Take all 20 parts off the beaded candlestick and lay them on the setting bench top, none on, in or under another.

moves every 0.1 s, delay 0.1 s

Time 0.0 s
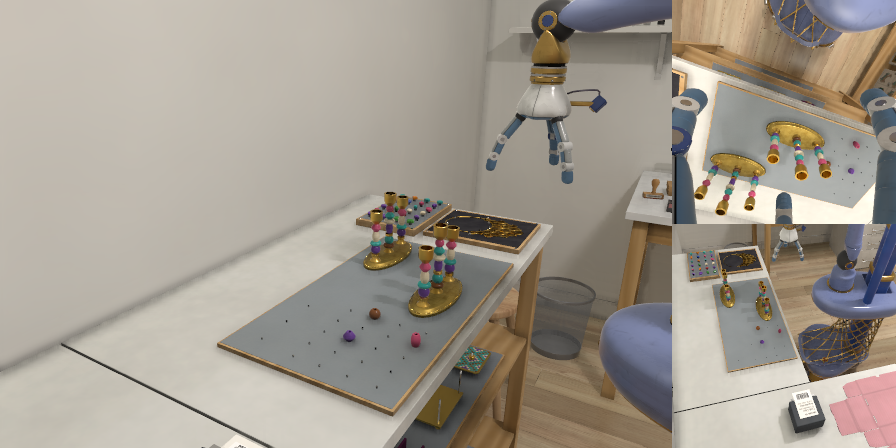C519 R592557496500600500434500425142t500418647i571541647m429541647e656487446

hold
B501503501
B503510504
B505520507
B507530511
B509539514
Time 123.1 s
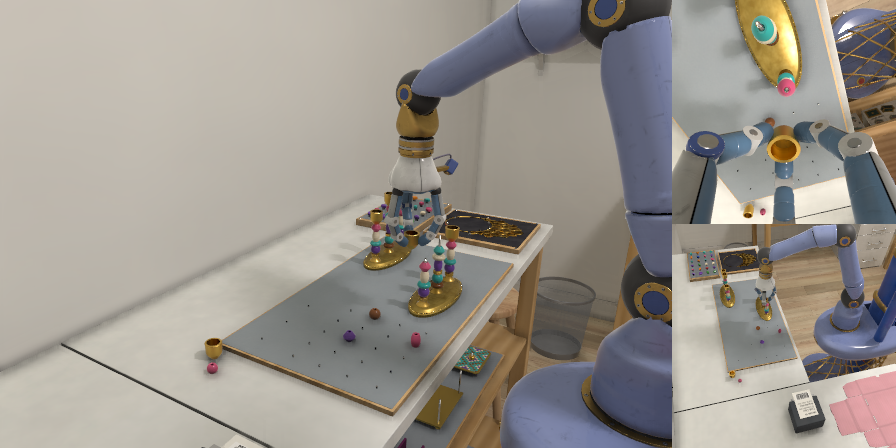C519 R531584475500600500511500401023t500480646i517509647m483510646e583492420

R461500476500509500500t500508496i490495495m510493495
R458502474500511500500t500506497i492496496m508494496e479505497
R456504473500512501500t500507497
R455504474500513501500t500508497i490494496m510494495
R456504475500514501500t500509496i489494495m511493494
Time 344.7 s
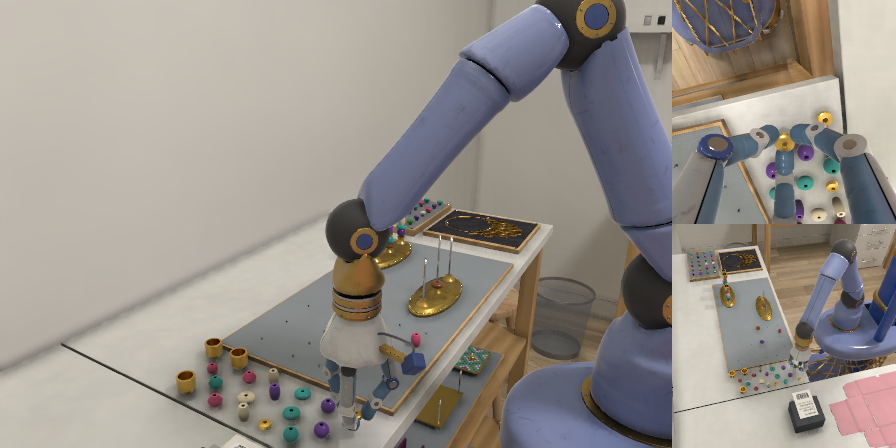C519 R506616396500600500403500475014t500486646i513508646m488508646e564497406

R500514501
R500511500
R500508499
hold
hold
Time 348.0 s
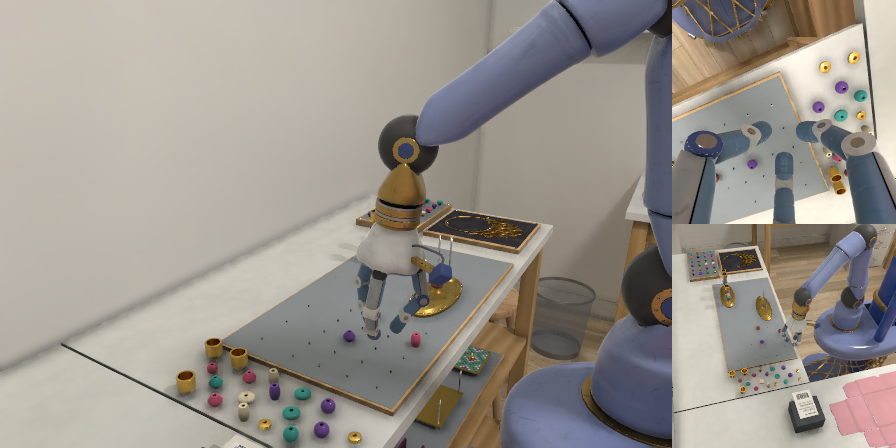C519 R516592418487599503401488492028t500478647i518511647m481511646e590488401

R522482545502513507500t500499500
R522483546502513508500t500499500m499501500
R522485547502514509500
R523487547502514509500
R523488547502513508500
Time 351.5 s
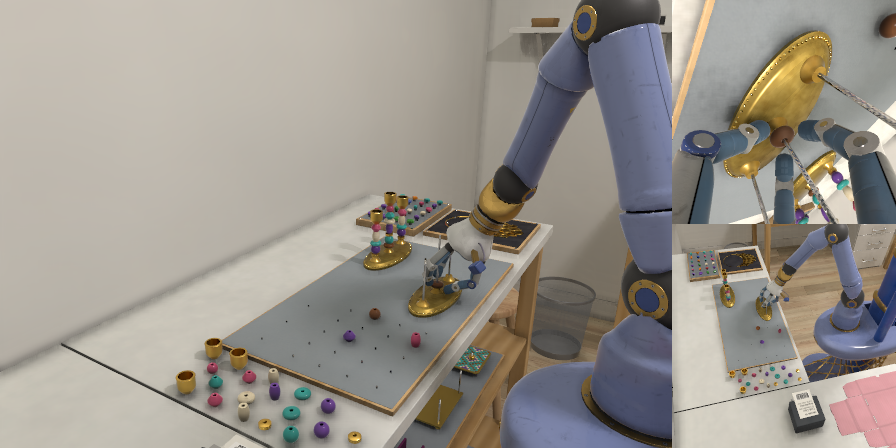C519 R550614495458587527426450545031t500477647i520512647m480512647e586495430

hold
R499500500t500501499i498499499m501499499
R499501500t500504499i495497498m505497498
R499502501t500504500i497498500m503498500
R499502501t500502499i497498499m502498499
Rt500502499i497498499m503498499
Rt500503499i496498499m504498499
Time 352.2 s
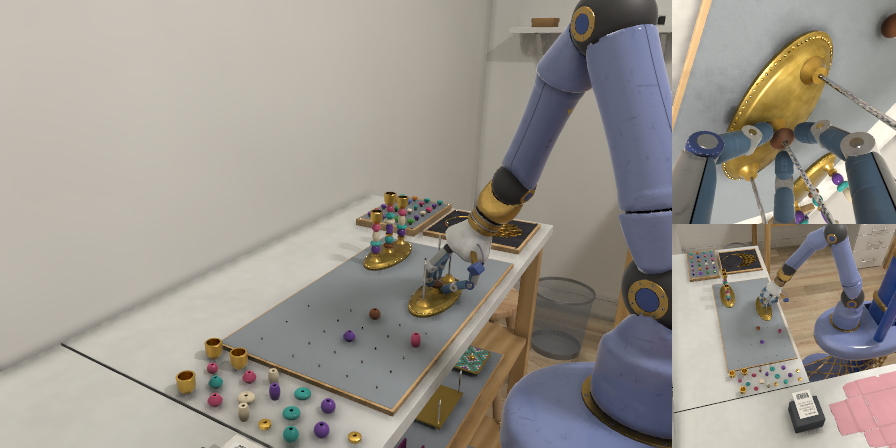C519 R549615495458587527426450545024t500480646i517510646m483510646e586495430

R500500500m503499500
Ri499499500m501499500
Ri499499499m501499499
Rt500503499i498499499m502498499
hold
hold
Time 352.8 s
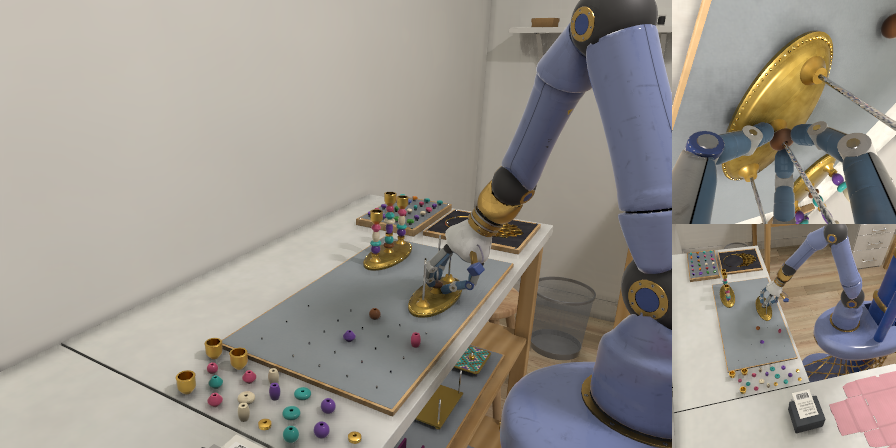C519 R549615495458587527426450545019t500481646i514508645m485509645e586495430

R499498500
R499495500
R500492501
R500489501t500504499
R499488500
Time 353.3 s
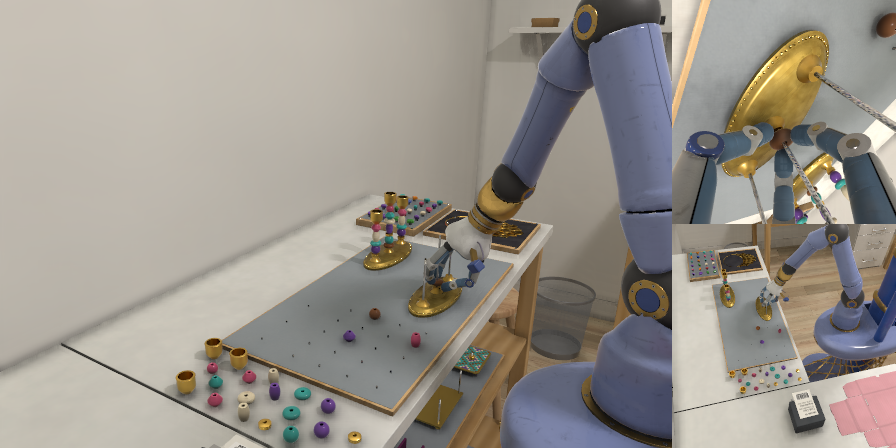C519 R549613495458587527426450545019t500481646i514508645m486508645e586495429

R499488500
R499491501i499499500
R499493501
hold
R500499500
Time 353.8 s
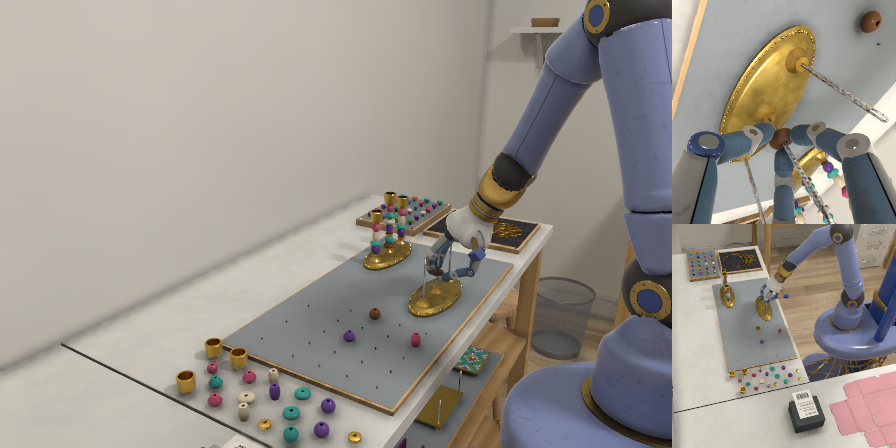C519 R549608495458587527426450545018t500480646i513508645m486508645e588493425

Ri499499499
hold
hold
R499500501
Ri500499500
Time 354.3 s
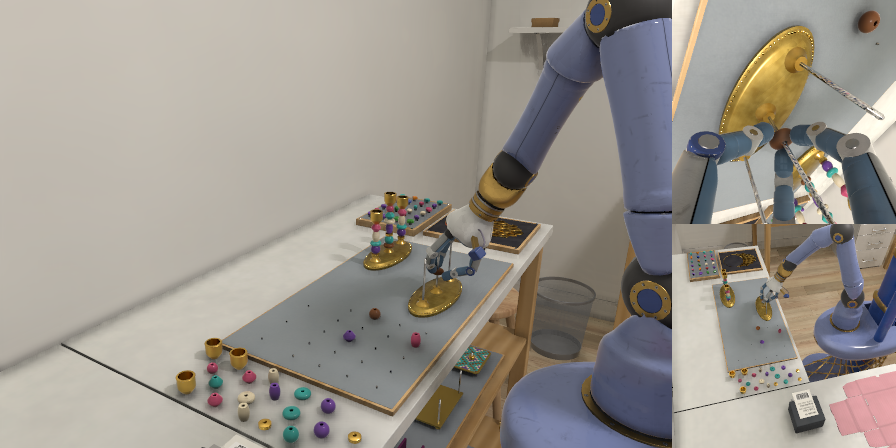C519 R549608495458587527426450545018t500481646i513508645m486508645e588493425

hold
R499500501t500503499
Rt500501500m500499500
Rt500499500i500501500m499500500
Ri501501500m499501500
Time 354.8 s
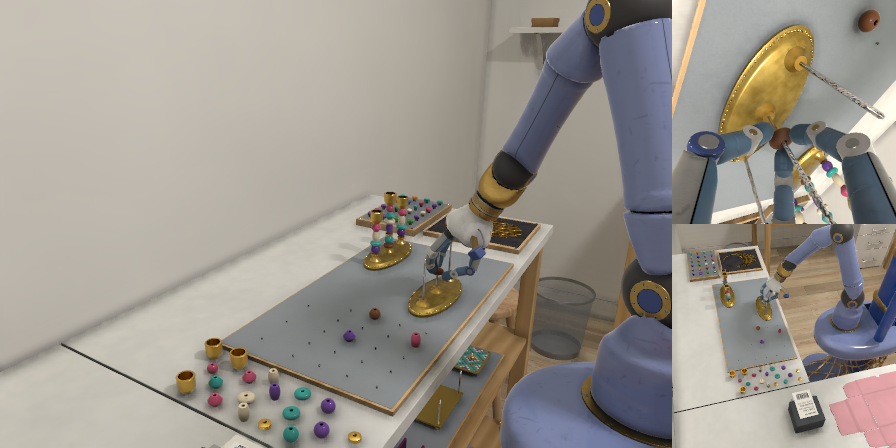C519 R549608495458587527426450545018t500480647i514507645m486508645e588493425

R499500500
hold
hold
hold
R500500500501500502500
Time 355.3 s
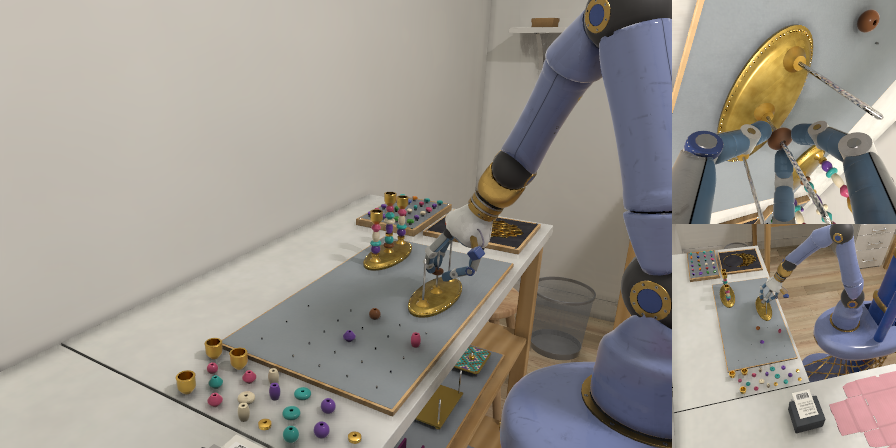C519 R549608495458587527426450545021t500478647i515508645m486508645e587493425

R501500500503500504500
R501499499503500505500t500502499
R501499499503500505500
hold
hold
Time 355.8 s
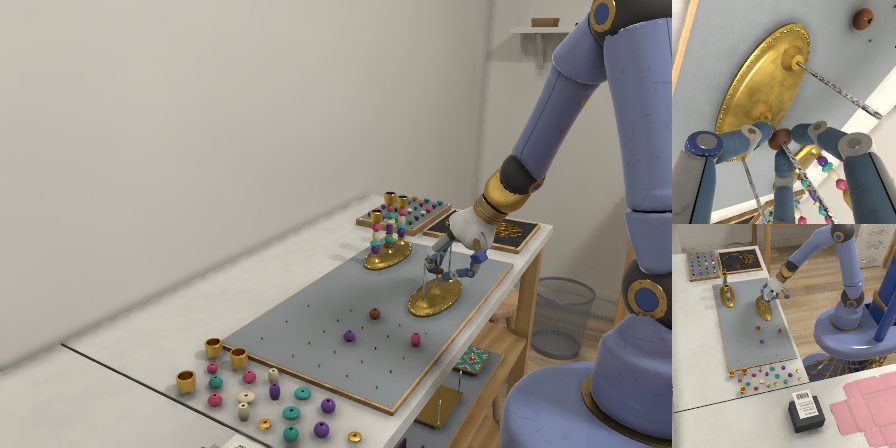C519 R549607495452583530430444543021t500479646i515508645m485508645e589493425

hold
R499499500
R499499501t500499500i502501500m498501500
R499499501t500498500
hold
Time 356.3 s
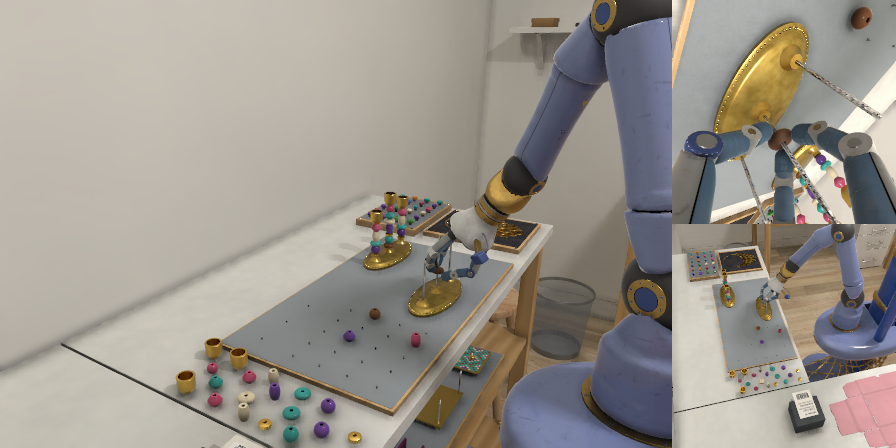C519 R549607495452582530430443543021t500479646i515508645m485509645e590493425

hold
hold
hold
R500500500499500499500
R499500501498500498500
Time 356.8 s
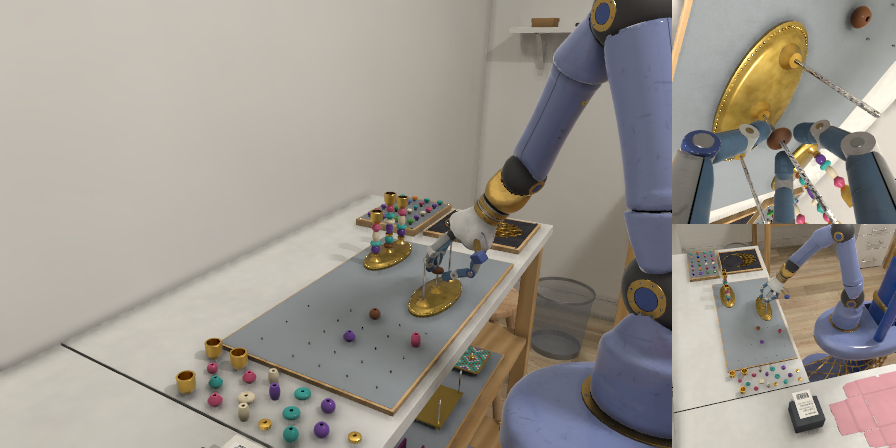C519 R549607495452582530430443543025t500477646i516509645m484509645e590493425

R498500501497500495500
R498500501496500493500
R498501501495500491500
R498501502493500489500
R497501502492500488500
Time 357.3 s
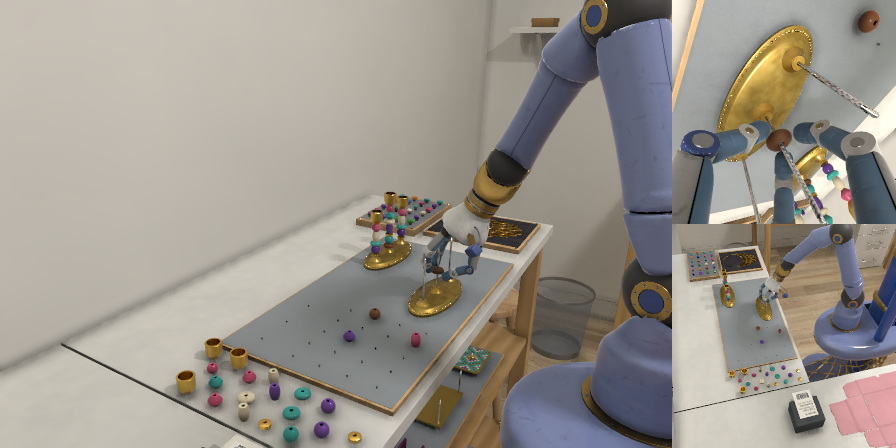C519 R548608495462589524424455547025t500477646i517509645m484509645e587493425

R497502502492500488500
R497503502492500487500
R497502502492500487500
R497502501493500488500
R498502501493500488500
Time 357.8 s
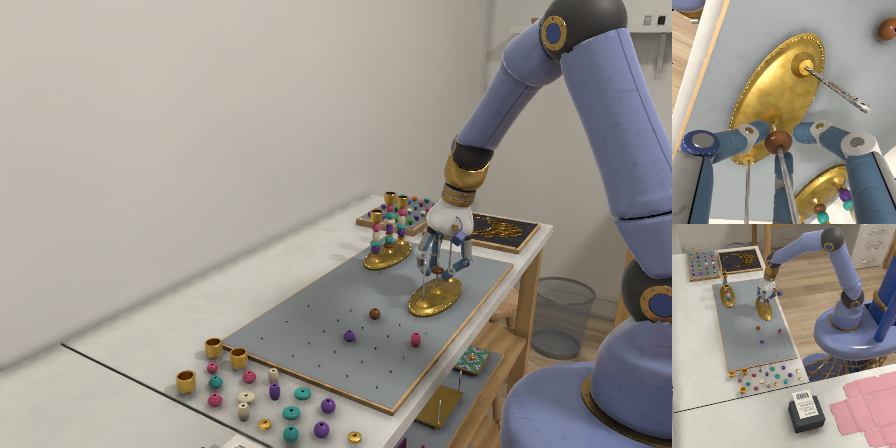C519 R548609496484598510416481551025t500477646i517509645m484509645e575497427

R499502501494500490500
R499502501495500492500
R499501501496500494500t500501500
R499500500498500496500
R500500500499500498500
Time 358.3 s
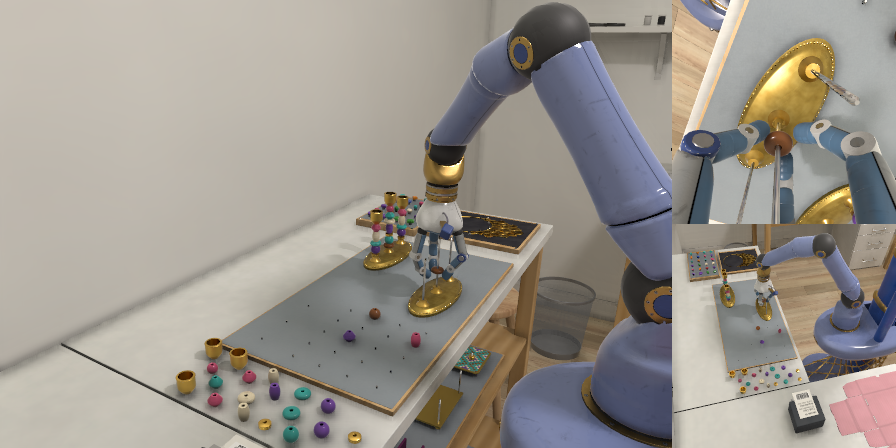C519 R547610496499600501415499552025t500477646i517509645m484509645e567502430

R500500500
hold
hold
Ri500501502m499501502
Rt500499500i499500502m501500502
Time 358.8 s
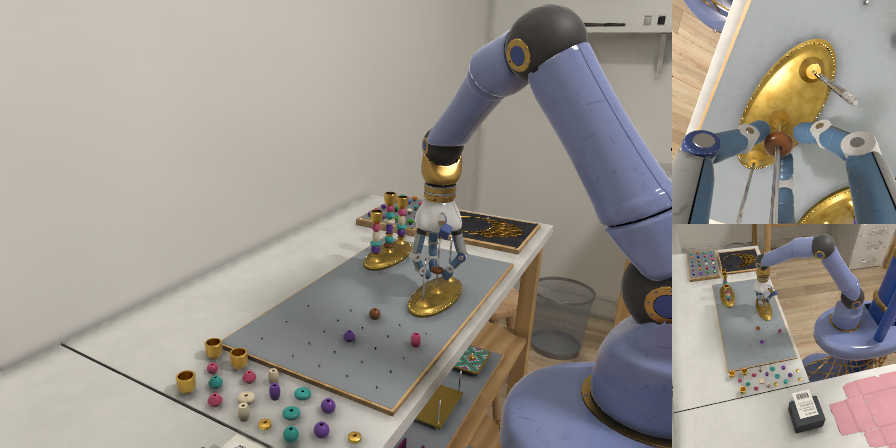C519 R548610496500600500415500552025t500477646i517509645m483510645e566502430

Ri498499501m502499501
Ri496498500m504498500
Rt500502499i498499499m501499499
Rt500504499i496498498m503498498
Rt500504499i497498498
hold
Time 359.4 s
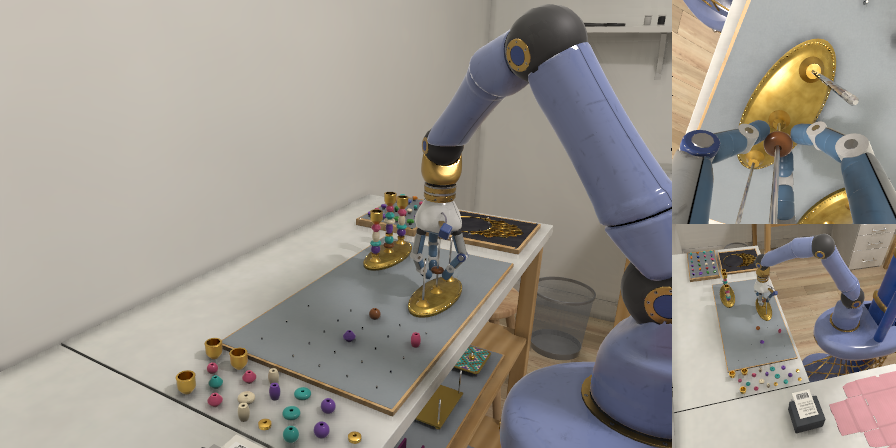C519 R548610496500600500415500552021t500477646i513508646m486508646e566502430

hold
hold
R500496500
R500492500t500503499
R500487500
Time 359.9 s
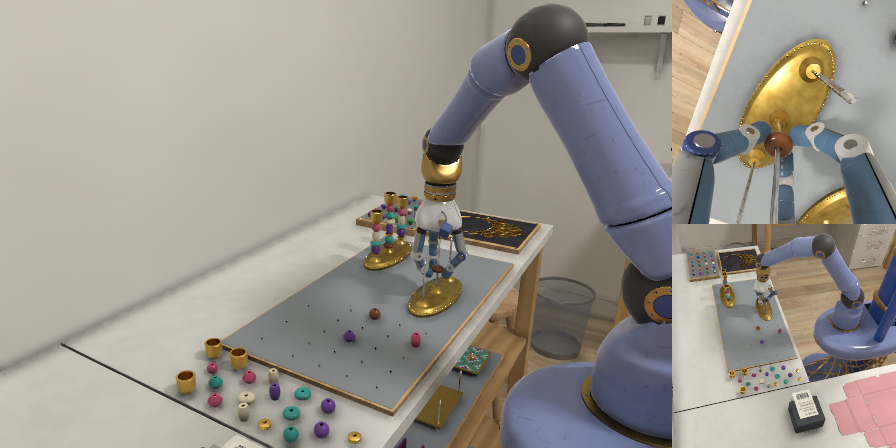C519 R548609496500600500415500552019t500478646i512507645m487508645e566502430

R499483500
R499481500
R500480500
R500480500
R499480500
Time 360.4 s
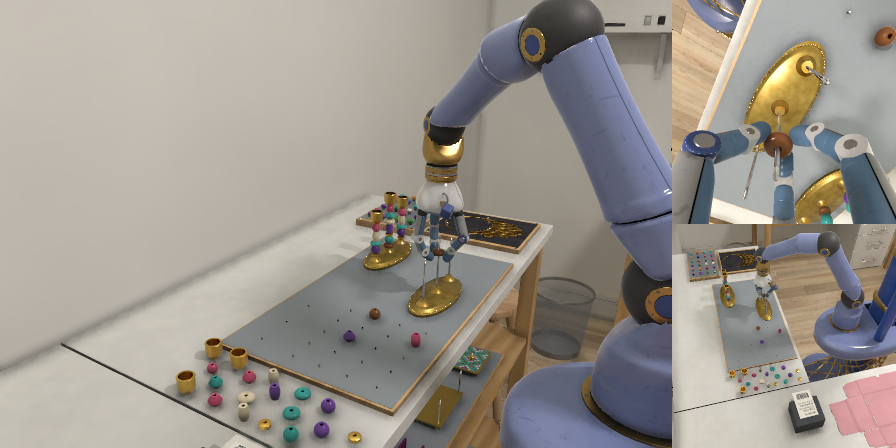C519 R548599496500600501415500552019t500478646i512507645m487508645e569499427

R499480500
R500480501
R500480500i499500500
R499480500
R499482498i499499500
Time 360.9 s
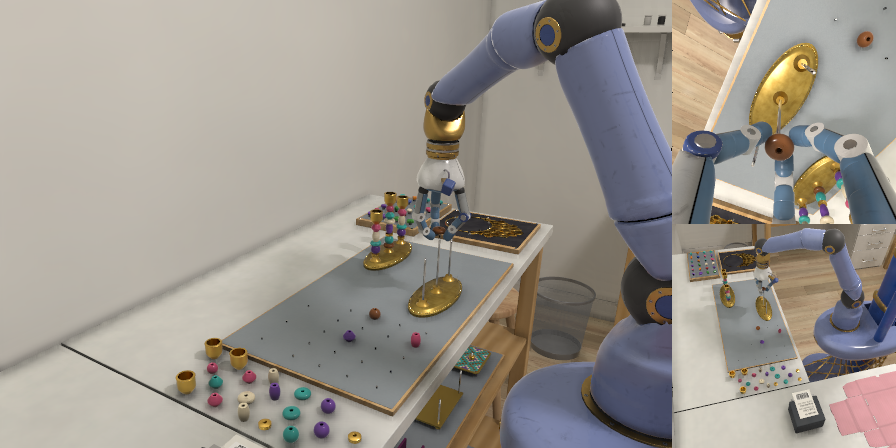C519 R547588496500600501415500552018t500479646i512507645m487508645e572497424

R498484495m502499500
R495489488
R491493481500499500500i499499499
R488496475500498500500
R485498469500497500500t500501500
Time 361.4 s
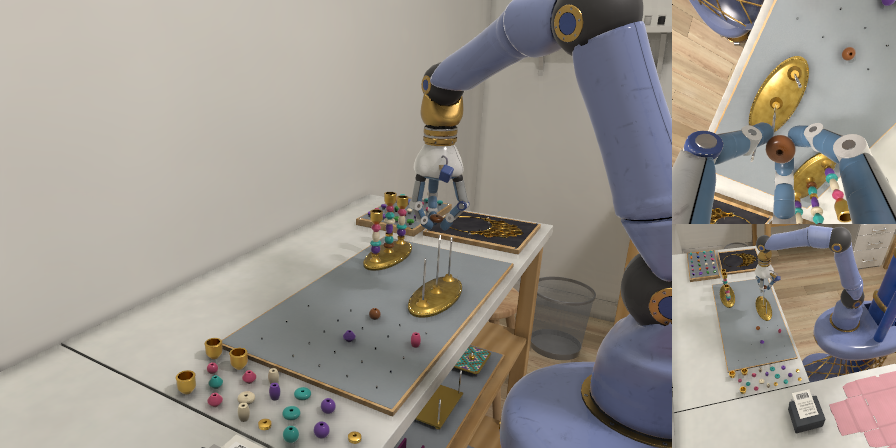C519 R545582490500600501414499551015t500480645i511506645m488507645e576494419

R483500463499495500500
R481501458499494500500
R480503456499493500500t500501500i499500500m501499500
R478505454499492500500
R478506454500491500500t500500501i502501502m499500502
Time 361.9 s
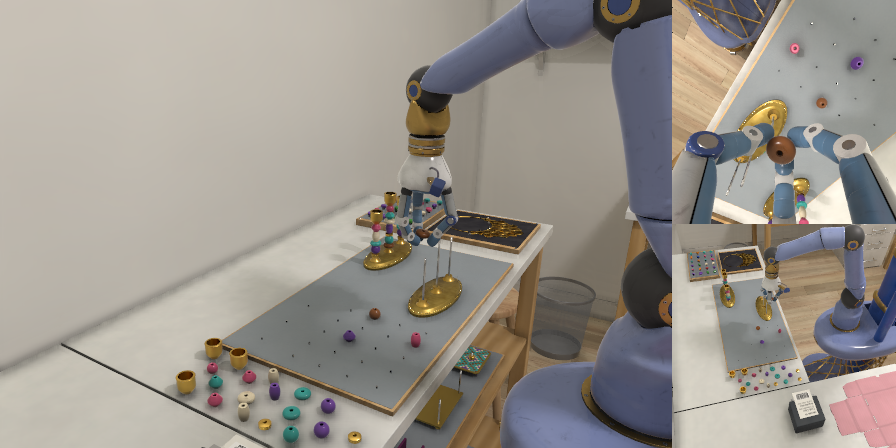C519 R535583468500600501409500542014t500481645i510506644m489507645e583490410

R478506453500491500500t500502501
R478508453499491500500t500503501
R478511454499490500500
R479512455499490500500t500503499i496498499m504498498
R479513455499491500500i496498498
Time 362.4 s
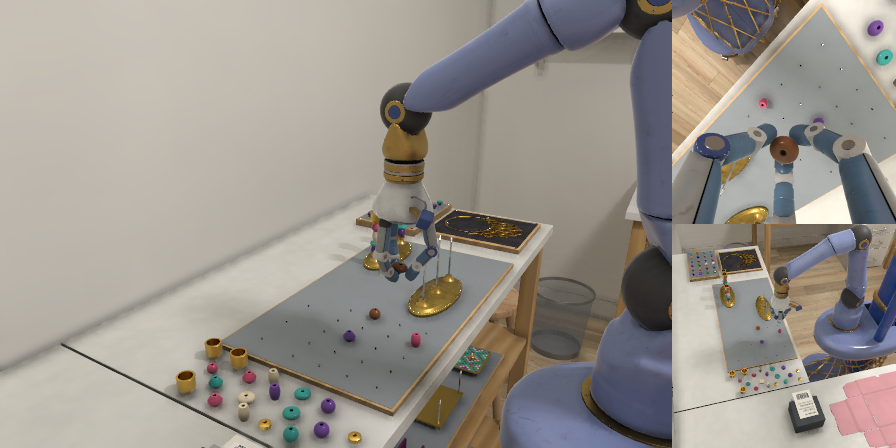C519 R523588443500600501403500525014t500484647i512507646m488507647e586489404

R478515455499491500500
R478517456499491500500
R479521458499492501500
R481524460499493501500e479505489
R484526466500494501500
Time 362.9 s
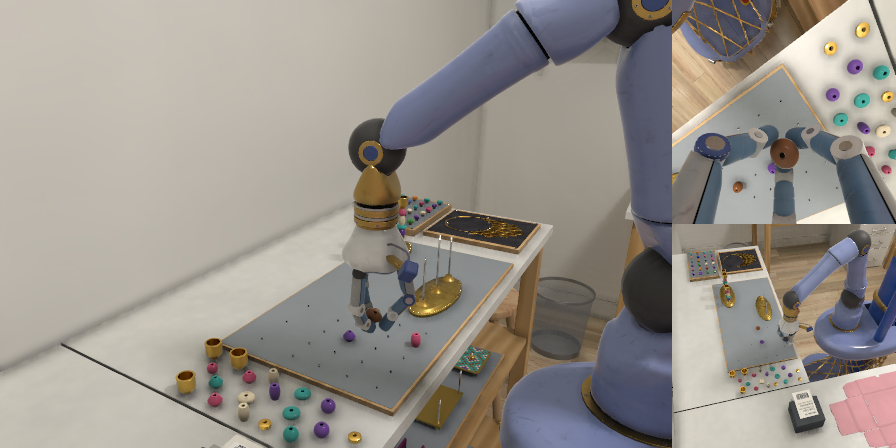C519 R512597419500600501400500510008t500485646i509505645m491505645e579490401

R487527472500495500500
R491527481499497500500
R494525488499498501500
R497522494
R498519497
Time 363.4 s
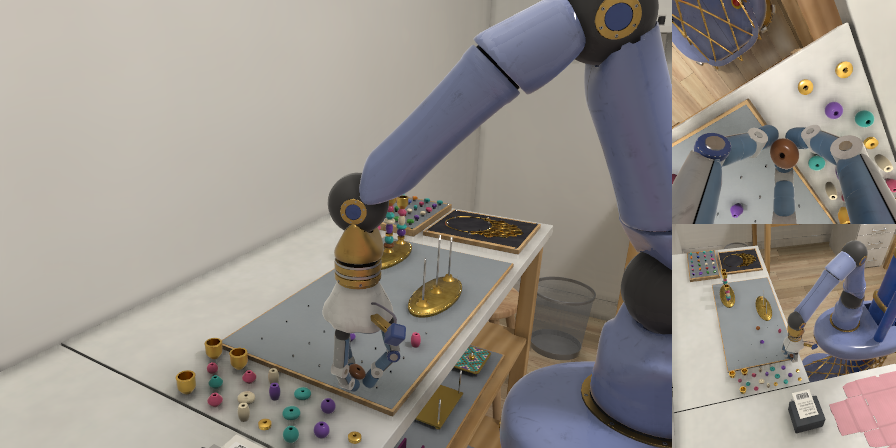C519 R507612407500600501400500503008t500485646i509505644m491505645e567494396

R499516500
R500514501
R501514500
R501514500
R501511500
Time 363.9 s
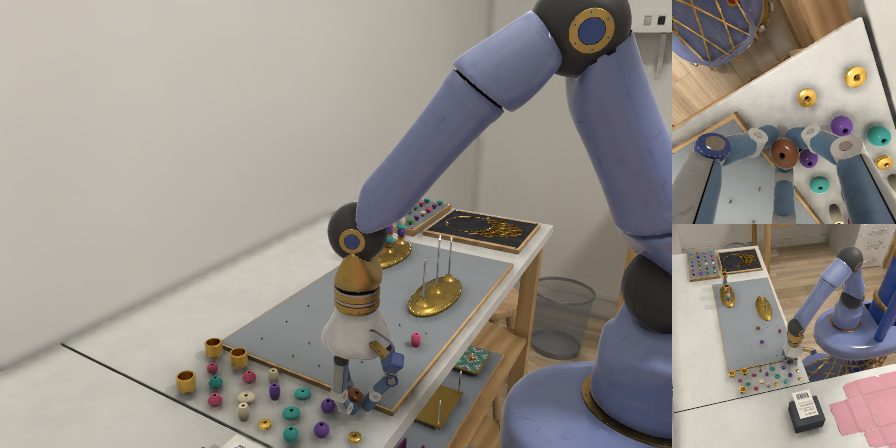C519 R506620407500600500400500503008t500485646i509505644m491505645e561497396

R500507500
R500504500
hold
hold
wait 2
Rt500499500i503501501m497501500
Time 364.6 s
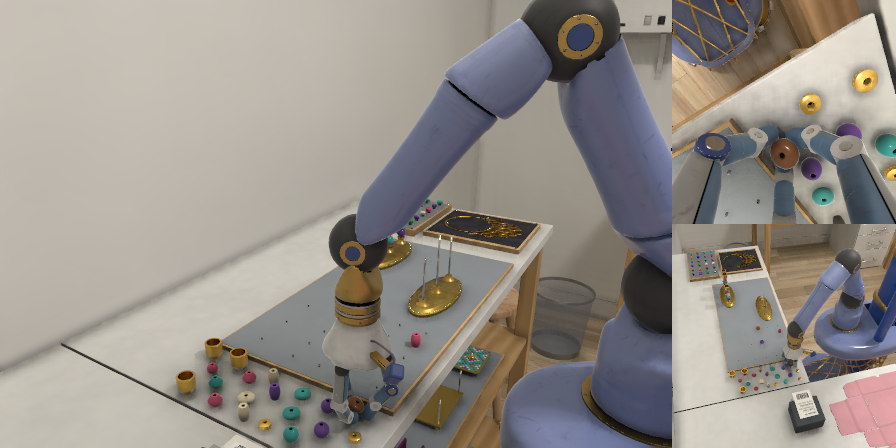C519 R507623407500600500400500503008t500485646i509505644m491505645e559499396

Rt500496501i507504502m493504501
Rt500495501i508504502m492504502
hold
hold
Rt500496500i503502500m497502500
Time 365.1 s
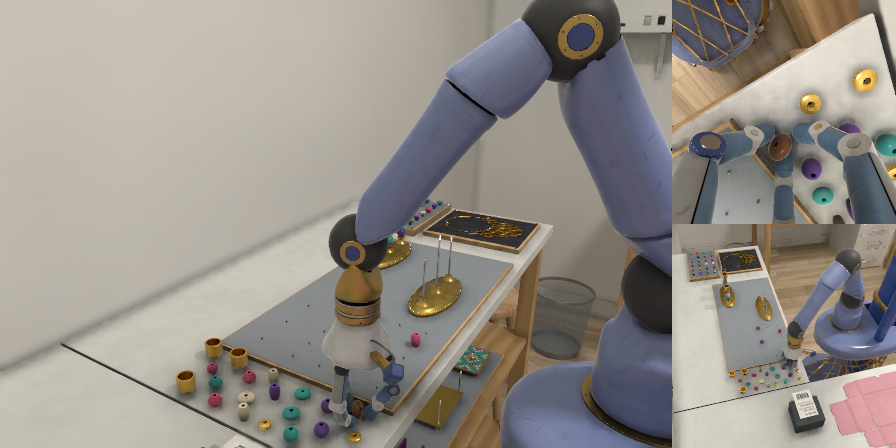C519 R507623407500600500400500503021t500481646i516509646m484509646e559499396

Rm497502500
Rt500498500m497502500
hold
hold
Rt500501500
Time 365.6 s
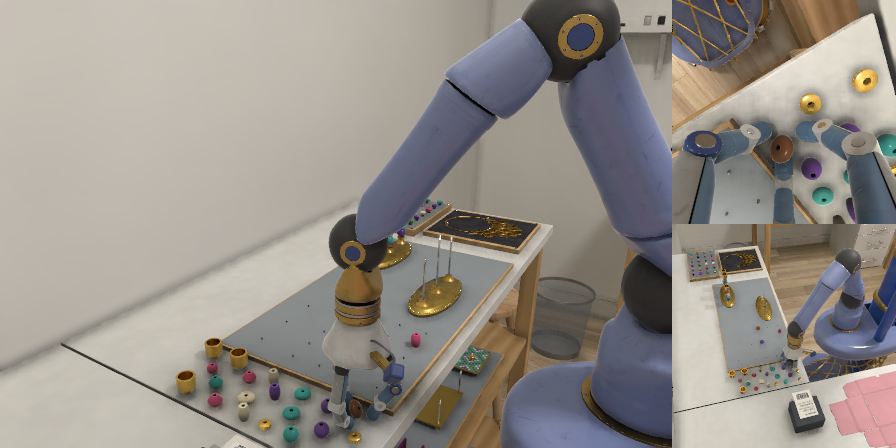C519 R507623407500600500400500503027t500478646i518511646m481511646e559499396

hold
hold
Rt500497500i502501500m497502500
hold
Rt500496500i504502500m496503500
Rt500497500m498501500
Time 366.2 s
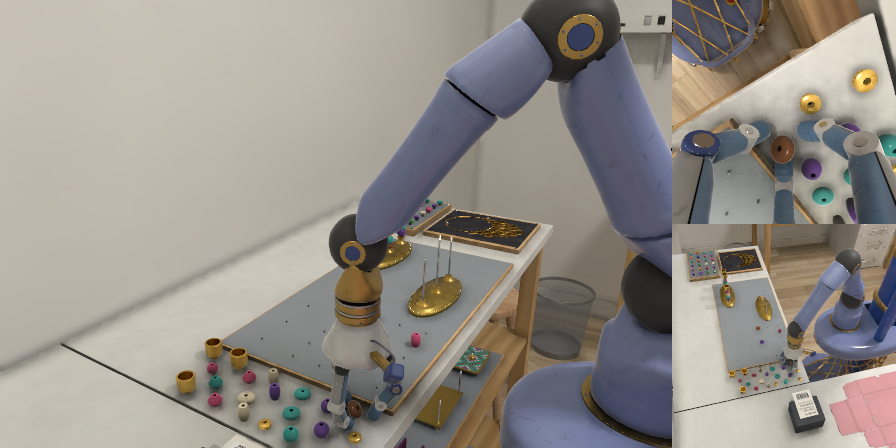C519 R507623407500600500400500503031t500476646i520511646m479512646e559499396

hold
hold
hold
R500499500t500497500i503502500m498501500
Rm497502500
R500498500t500496500i504502500m496502500
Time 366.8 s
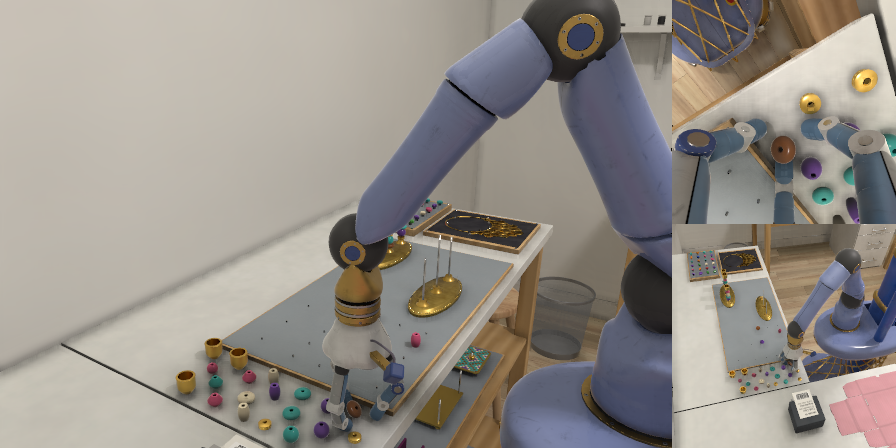C519 R507623407500600500400500503039t500473646i524513646m477514646e559499396

R501498500
R501497500t500496500i504502500m496502500
R500497500
R500497500t500496500i503502500m496502500
R500497499
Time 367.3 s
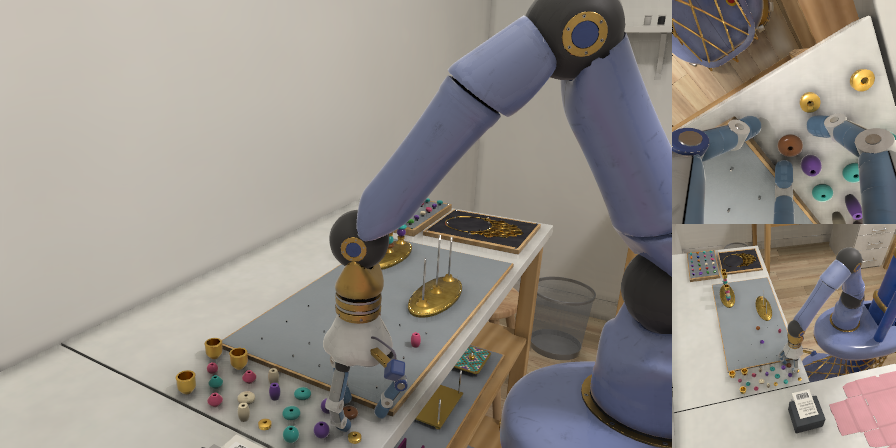C519 R507622407500600500400500503050t500467646i528516646m472516646e560498396

R500497500
Ri501501500
R500500500
hold
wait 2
R500496500
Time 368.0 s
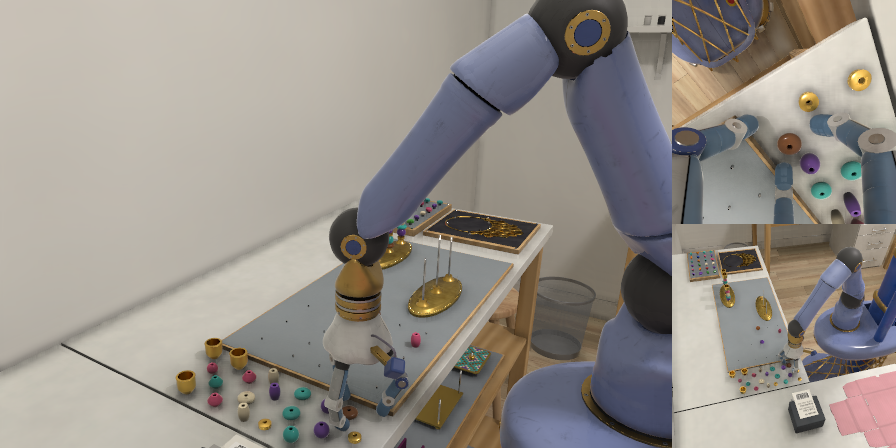C519 R507621406500600500400500503054t500465646i530518646m469517646e560498396

R500492500
R500487500
R500483500t500499500
R501480501
R501477501500499500500t500497500i503502500m497502500
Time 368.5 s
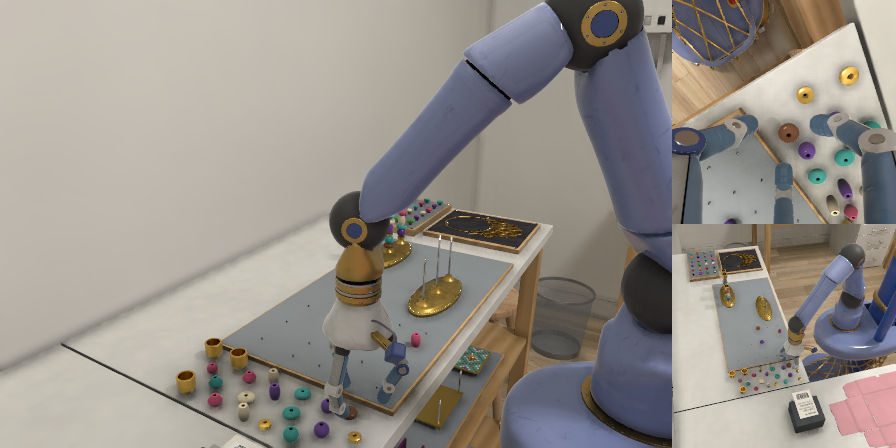C519 R507615406500600500400500503055t500465646i530518646m469517646e564496396

R502473502500496500500t500492500i508504500m492505500
R505469504500494499500t500497500i503501500m497502500
R508465507500491499500t500494500i505503500m495503500
R510462509500489500500t500497500m498501500
R513461510500487500500t500492500i507504500m493504500
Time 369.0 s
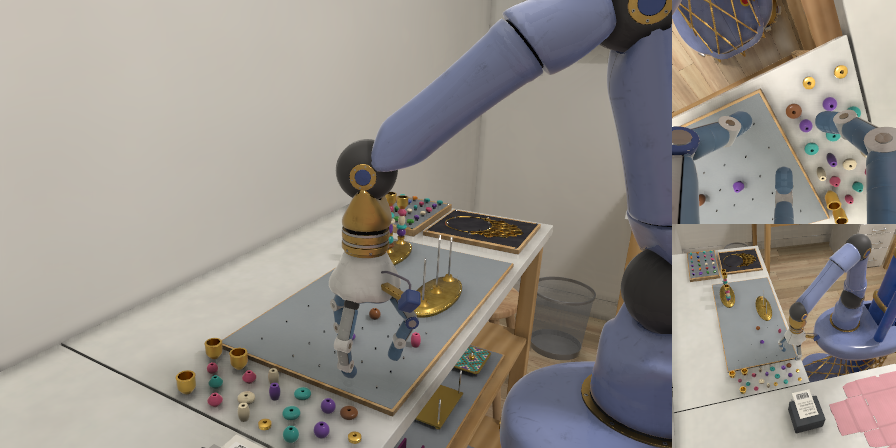C519 R509598409500600500400500492068t500458646i536521646m464521646e575491398

R513462510500486499500t500498500i502501500m498501500
R512462509500487499500t500494500i506503500m494503500
R510463508501488499500t500490500i509505500m491505500
R508467505501490499500t500485500i513508500m487508500
R505472502500492499500t500483500i515509500m485509500
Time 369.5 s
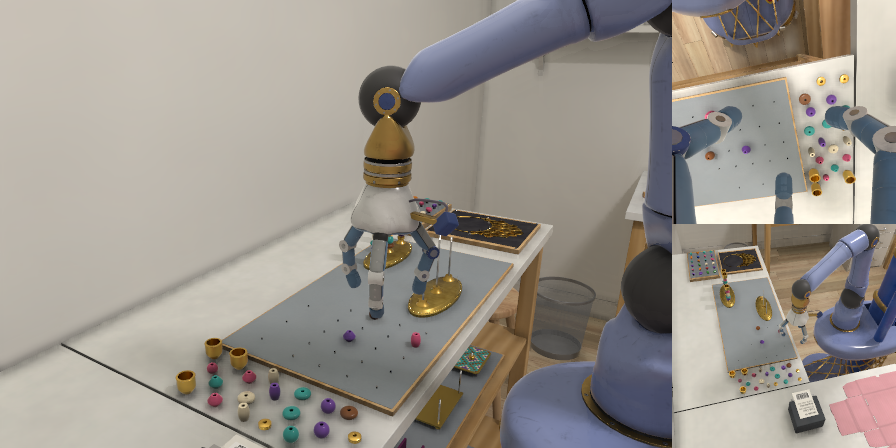C519 R516578414499600501405500469089t500447647i545526647m455526647e591488400

R502477500500494499500t500483500i516509500m484509500
R501481499500496500500t500484500i516509500m484509500
R500487498500498500500t500487501i514508500m486508500
R499492498500499499500
R499496499t500494500
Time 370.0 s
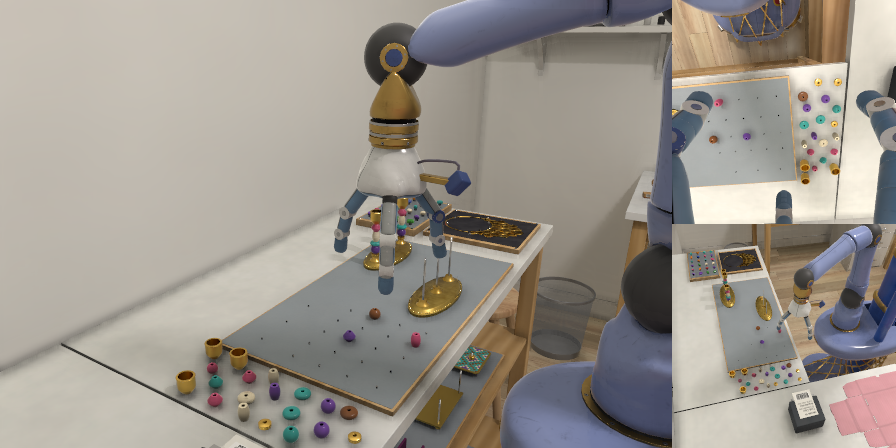C519 R517568413500600501408500461142t500421647i570540647m430540647e595487400

Rt500498499
hold
hold
hold
hold
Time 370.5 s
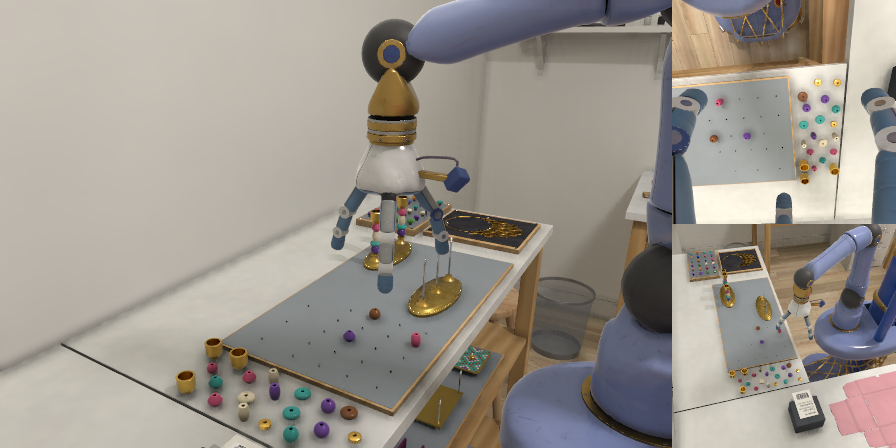C519 R517567413500600501408500461142t500418647i571541647m429541647e595487400

hold
hold
hold
hold
hold
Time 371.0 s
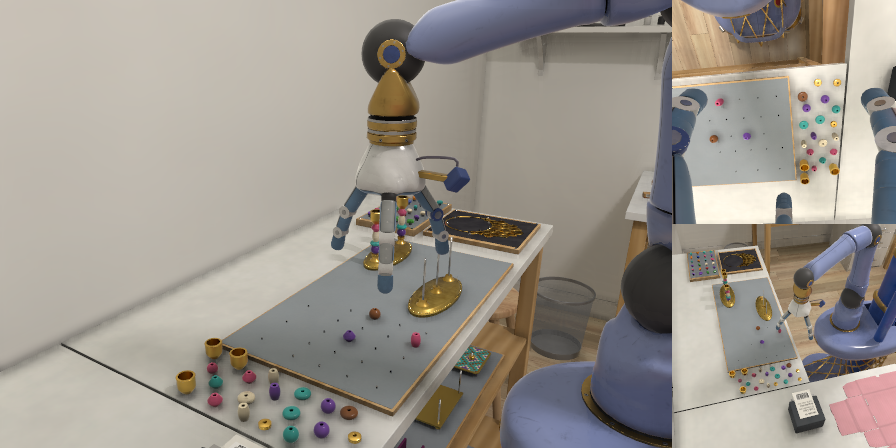C519 R517567413500600501408500461142t500418646i571541647m429541647e595487400

done
